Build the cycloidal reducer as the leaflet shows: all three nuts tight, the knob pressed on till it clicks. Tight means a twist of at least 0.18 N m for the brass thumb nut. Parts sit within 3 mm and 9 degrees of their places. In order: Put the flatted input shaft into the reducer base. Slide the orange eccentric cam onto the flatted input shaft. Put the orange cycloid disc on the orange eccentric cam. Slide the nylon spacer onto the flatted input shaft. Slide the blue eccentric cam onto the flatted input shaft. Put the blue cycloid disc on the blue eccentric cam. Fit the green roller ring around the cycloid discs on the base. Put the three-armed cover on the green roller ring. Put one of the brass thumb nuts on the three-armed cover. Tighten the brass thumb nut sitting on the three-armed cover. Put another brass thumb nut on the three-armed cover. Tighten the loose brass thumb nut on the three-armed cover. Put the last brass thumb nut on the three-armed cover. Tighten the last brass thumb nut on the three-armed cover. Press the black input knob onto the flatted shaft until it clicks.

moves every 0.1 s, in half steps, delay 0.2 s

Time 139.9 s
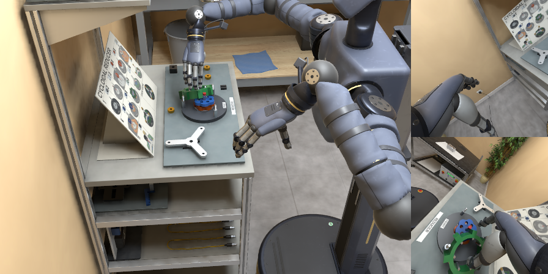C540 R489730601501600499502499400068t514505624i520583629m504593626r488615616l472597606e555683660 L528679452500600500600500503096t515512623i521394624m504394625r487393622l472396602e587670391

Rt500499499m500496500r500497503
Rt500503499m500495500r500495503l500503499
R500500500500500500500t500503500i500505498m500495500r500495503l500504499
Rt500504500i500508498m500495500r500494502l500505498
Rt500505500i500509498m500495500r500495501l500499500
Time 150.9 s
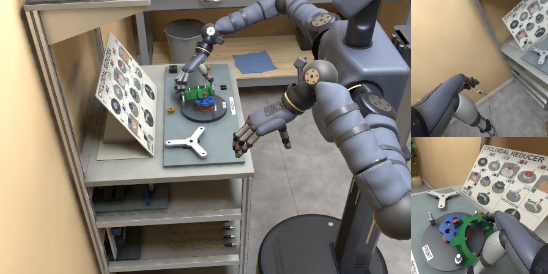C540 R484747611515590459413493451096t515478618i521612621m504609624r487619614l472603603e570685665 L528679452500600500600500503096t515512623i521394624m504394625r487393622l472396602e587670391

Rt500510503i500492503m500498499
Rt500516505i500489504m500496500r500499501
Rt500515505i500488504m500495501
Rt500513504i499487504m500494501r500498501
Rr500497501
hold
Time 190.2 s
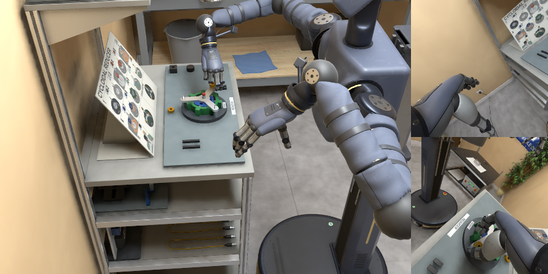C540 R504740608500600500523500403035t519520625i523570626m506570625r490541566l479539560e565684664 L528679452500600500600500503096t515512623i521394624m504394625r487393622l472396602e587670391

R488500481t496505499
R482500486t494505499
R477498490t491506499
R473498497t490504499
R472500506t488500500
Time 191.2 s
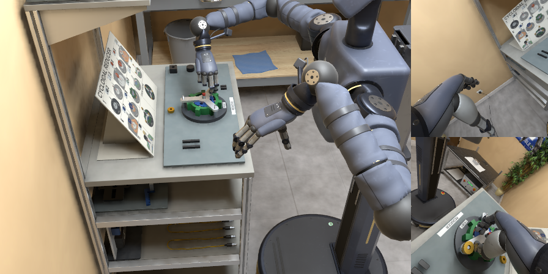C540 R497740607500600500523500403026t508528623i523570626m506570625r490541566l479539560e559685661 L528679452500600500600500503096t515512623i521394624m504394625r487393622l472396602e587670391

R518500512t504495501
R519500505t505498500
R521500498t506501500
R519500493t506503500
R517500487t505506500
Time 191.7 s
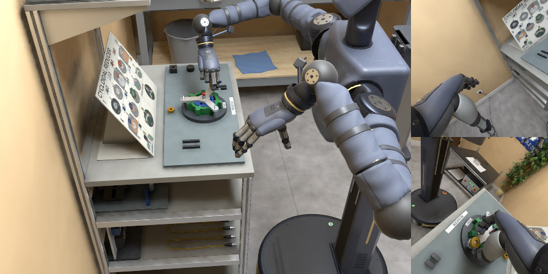C540 R501740610500600500523500403038t511517625i523570626m506570625r490541566l479539560e564684663 L528679452500600500600500503096t515512623i521394624m504394625r487393622l472396602e587670391

R512500480t505508500
R504500477t502509499
R495500476t500510499
R486500480t498510498
R479498484t495508499
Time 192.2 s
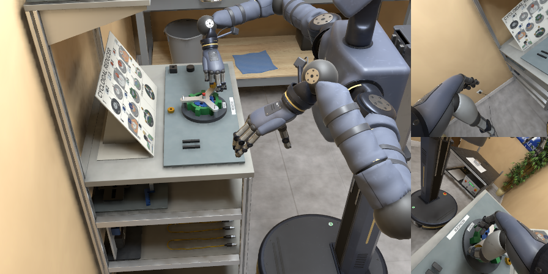C540 R504740607500600500522500403035t519520625i523570626m506570625r490541566l479539560e564685663 L528679452500600500600500503096t515512623i521394624m504394625r487393622l472396602e587670391

R475498490t492506499
R474498499t490501500e480494493
R476500509t492497500e485494495
R480502516t494494501
R487502522t495490501
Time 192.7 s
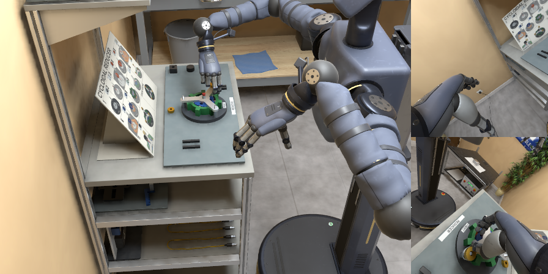C540 R499740604500600500523500403020t516534623i523570626m506570625r490541566l479539560e559685662 L528679452500600500600500503096t515512623i521394624m504394625r487393622l472396602e587670391

R496500523t498488502
R505502524t501487502
R512502521t503488502
R515502518t506490502
R513502512t508495502
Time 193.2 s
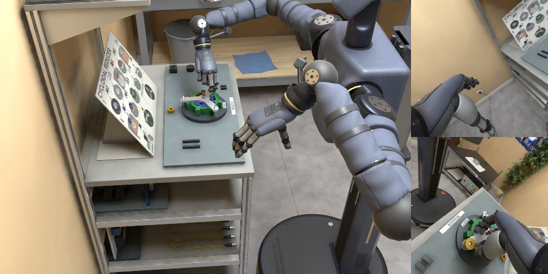C540 R497740609500600500523500403029t508526623i523570626m506570625r490541566l479539560e561684662 L528679452500600500600500503096t515512623i521394624m504394625r487393622l472396602e587670391

Rt507499501
Rt504503500
R499500498t500505499
Rt499505499
Rt499506499
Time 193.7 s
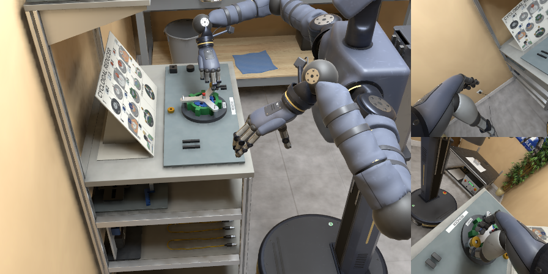C540 R500740611500600500523500403036t516519625i523570626m506570625r490541566l479539560e562684663 L528679452500600500600500503096t515512623i521394624m504394625r487393622l472396602e587670391

Rt499506499
Rt499507499
Rt499507499
Rt499507499
R502500499t499508499
R509500496
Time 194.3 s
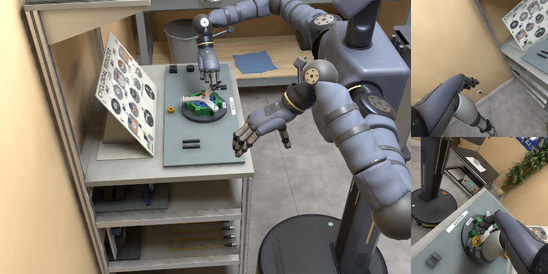C540 R500740611500600500523500403033t516521625i523570626m506570625r490541566l479539560e562684663 L528679452500600500600500503096t515512623i521394624m504394625r487393622l472396602e587670391

R517500494t499508499
R519500488t500509499
R520500484t501511498
R513500478t501512498
R504500473t500513498
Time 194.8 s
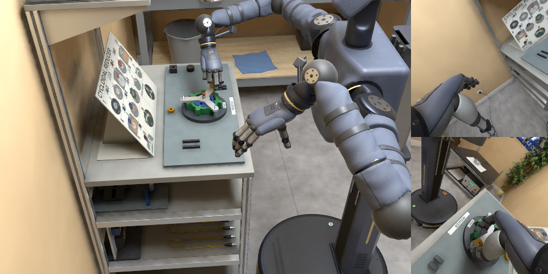C540 R504740610500600500522500403033t515521625i523570626m506570625r490541566l479539560e565684664 L528679453500600500600500503096t515512623i521394624m504394625r487393622l472396602e587670391

R494500472
R486500480
R480500486t494503499
R478500493t495499500
R481500501t496495500
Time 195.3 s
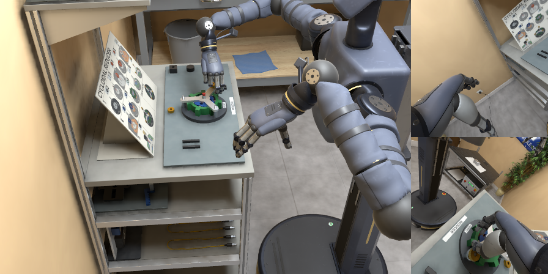C540 R502740604500600500523500403021t516534623i523570626m506570625r490541566l479539560e562685663 L528679452500600500600500503096t515512623i521394624m504394625r487393622l472396602e587670391

R482500509t498494501
R484500515t499491501
R488500520t499488502
R497500525t500486503
R506502526t502486503
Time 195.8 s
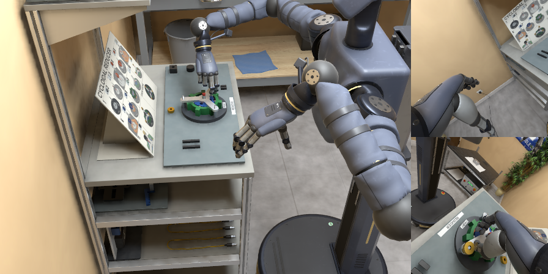C540 R497740606500600500523500403021t512533622i523570626m506570625r490541566l479539560e559685661 L528679452500600500600500503096t515512623i521394624m504394625r487393622l472396602e587670391

R513502523t504487503
R520502518t507490502
R524500508t507496501
R523500498t504501500
R518500491t500506499
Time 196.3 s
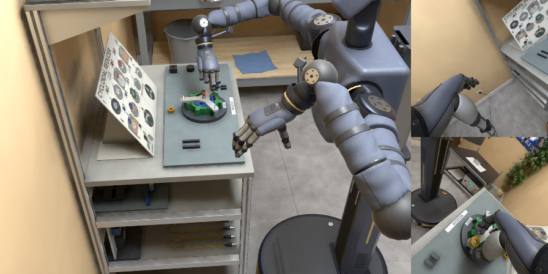C540 R501740610500600500523500403038t516517626i523570626m506570625r490541566l479539560e563685663 L528679452500600500600500503096t515512623i521394624m504394625r487393622l472396602e587670391

R515500488t498507499
R509500484t498507499
R503500480t498507499
R495500476t498508499
R487500477t496509498
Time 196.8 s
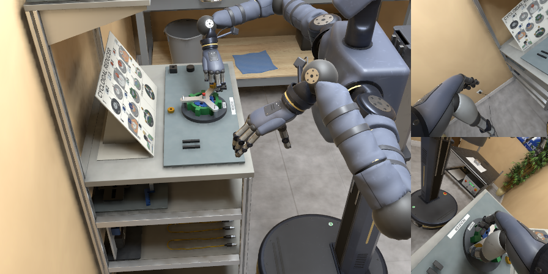C540 R504740608500600500522500403036t518519625i523570626m506570625r490541566l479539560e565684664 L528679453500600500600500503096t515512623i521394624m504394625r487393622l472396602e587670391

R480500482t494509498
R474500489t491508498
R471498498t488504499
R473498508t488498500
R480502516t492494501
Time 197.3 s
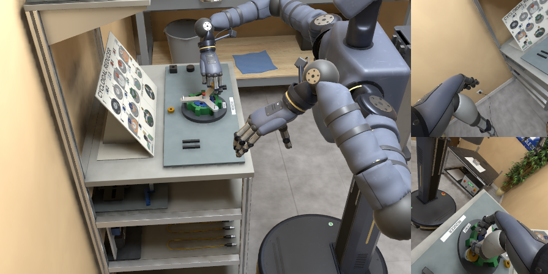C540 R499740604500600500522500403020t514534622i523570626m506570625r490541566l479539560e560686662 L528679452500600500600500503096t515512623i521394624m504394625r487393622l472396602e587670391

R489500521t496492502
R498500522t500492502
R504500522t502493502
R510504526t505494501
R513506529t507496501
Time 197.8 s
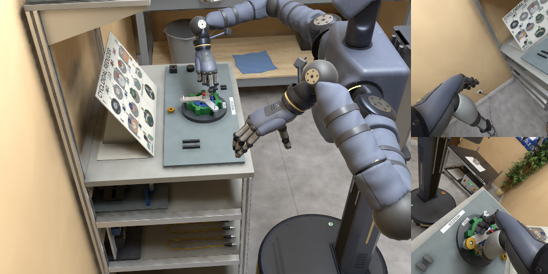C540 R498741609500600500523500403030t508524624i523570626m506570625r490541566l479539560e560686662 L528679452500600500600500503096t515512623i521394624m504394625r487393622l472396602e587670391

R510504520t507498500
R503502507t504501500
Rt501502500
hold
Rt500502500
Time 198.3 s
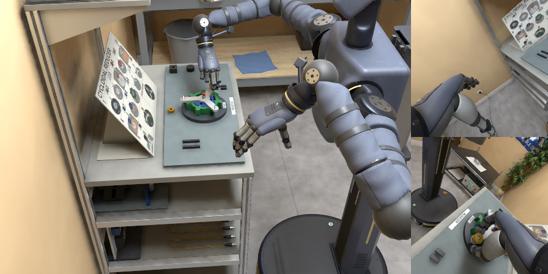C540 R499741613500600500523500403032t515523625i523570626m506570625r490541566l479539560e563685663 L528679452500600500600500503096t515512623i521394624m504394625r487393622l472396602e587670391

hold
hold
R503494490e497494499
R504490481e496488500
R511494483e503494501
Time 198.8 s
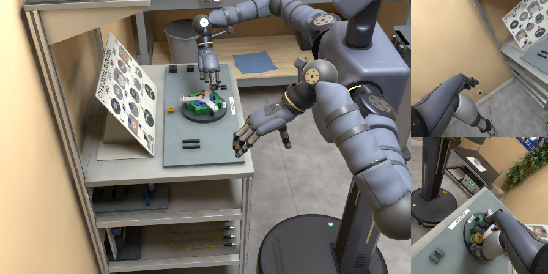C540 R500741612500600500523500403031t515524625i523570626m506570625r490541566l479539560e563685663 L528679452500600500600500503096t515512623i521394624m504394625r487393622l472396602e587670391

R517498489
R520498490t500505499
R518498487t501507499
R511500479t501509499
R505500474t501511498
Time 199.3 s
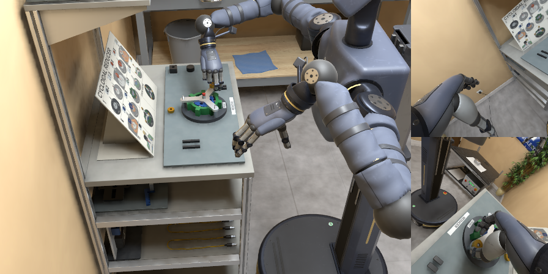C540 R503740610500600500523500403037t515518625i523570626m506570625r490541566l479539560e565684664 L528679452500600500600500503096t515512623i521394624m504394625r487393622l472396602e587670391

R496500474t499512498
R487500477t496512498
R479500484t494508498
R476500492t491505499
R477500500t493499500
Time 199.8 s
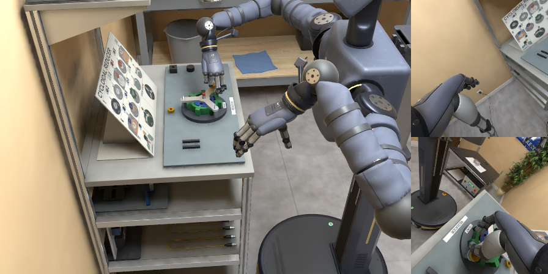C540 R501740604500600500522500403022t517532623i523570626m506570625r490541566l479539560e562685662 L528679452500600500600500503096t515512623i521394624m504394625r487393622l472396602e587670391

R477500507t496497501
R475500514t497494501
R477500519t499493501
R489500526t502494501
R503500529t503496501
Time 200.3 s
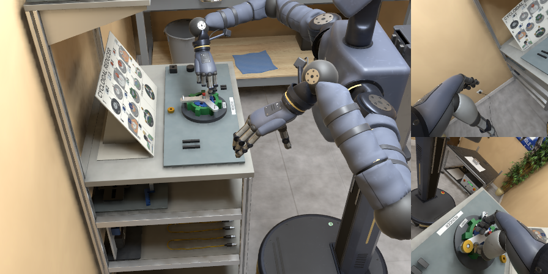C540 R496740607500600500523500403027t512528623i523570626m506570625r490541566l479539560e558686661 L528679452500600500600500503096t515512623i521394624m504394625r487393622l472396602e587670391

R520502529
R526506524
R518504512t501500500
R506502504
hold
